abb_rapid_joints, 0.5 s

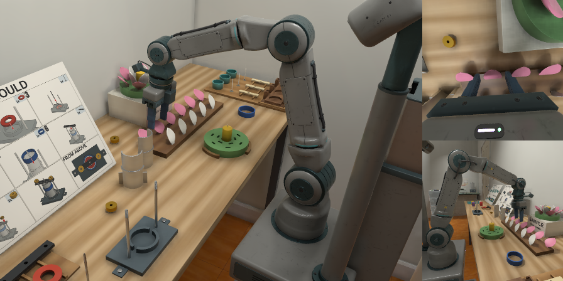R joints 3 13 11 99 -3 63 5, 535 54 56, 9 1 -100, 8 -100 0, 57. Torso joints 260. Camera -120 901 649, 41 -75 -52, -86 -51 6
MoveAbsJ [2.8,12.6,10.9,99.5,-2.9,62.9,4.6], vmax, fine, tool0;
g_MoveTo 56.6;
Set_torso [260.4];

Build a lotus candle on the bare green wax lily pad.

MoveAbsJ [2.7,13.5,10.8,101.5,-3.1,60.0,4.7], vmax, fine, tool0;
g_MoveTo 52.6;
